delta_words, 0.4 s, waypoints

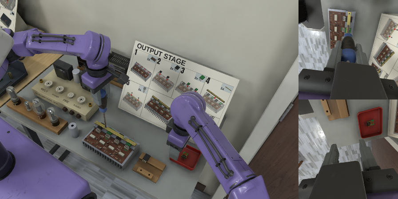R 122 735 422, 0 100 0, 54 0 84, 46. L -130 670 573, -1 100 0, 61 0 80, 29. Base. Camera 1709, 3 76 65, 100 -4 0

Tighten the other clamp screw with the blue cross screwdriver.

R right 1 L right 3 up 11 near 3 ccw 17 tipright 1 close 29 B500500500
